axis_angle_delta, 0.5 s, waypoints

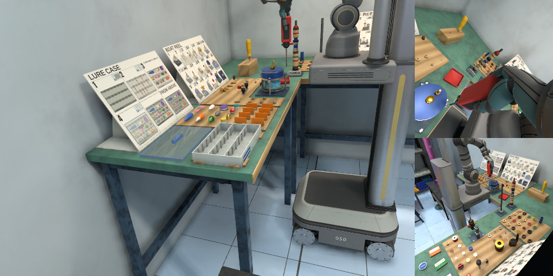R 294 35 1087, -4 0 -100, -1 -100 0, 36, tips 5 13 104, 16 60 105, 4 63 106. Base. Camera 59 1432 1223, 40 -82 -42, -91 -39 -11

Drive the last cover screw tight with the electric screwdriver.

position: 0.4 -0.2 -1.8; rotation: -0.31 -0.94 0.11 0.8; gripper: 2.0; thumb: 0.7 3.8 -1.3; index: 0.1 -2.4 -0.9; middle: 0.0 -1.5 -0.5
base: 0.0 0.0 0.0
